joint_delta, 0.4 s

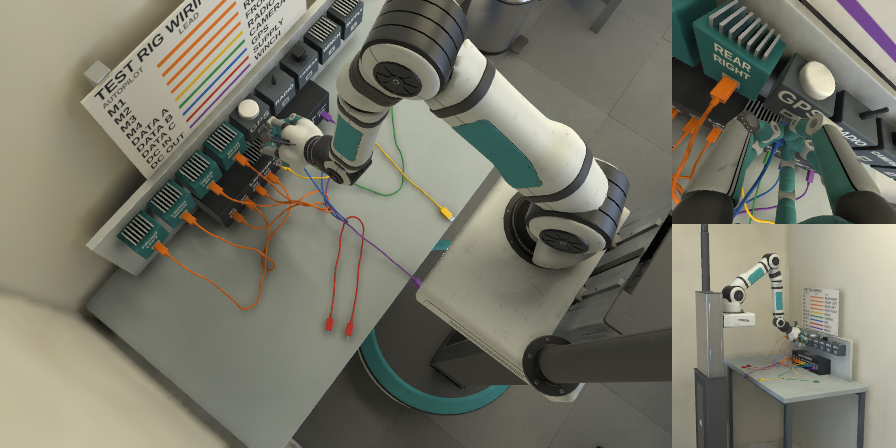R joints -13 48 128 16 -49 108, 605 76 1040, 80 -2 -61, -23 -94 -27, 6, tips 0 -10 140, 7 -2 139, 6 8 140, -4 14 142, -12 -11 142. Torso joints 918. Base. Camera 192 420 2126, 16 -24 -96, -79 -61 2

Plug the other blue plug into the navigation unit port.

R503503484499514495494t500511492i483505486m488483485r510478482l522517482 B500500500
